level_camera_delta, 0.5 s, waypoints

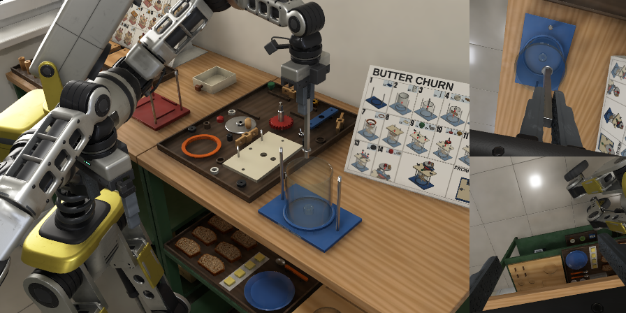R -259 620 747, 0 100 0, -71 0 70, 110. L 113 656 1099, 0 100 0, 72 0 69, 9. Base. Camera 970, -4 58 81, 100 7 0

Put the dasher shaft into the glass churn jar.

R500500500 L501565478500500499491 B500500500
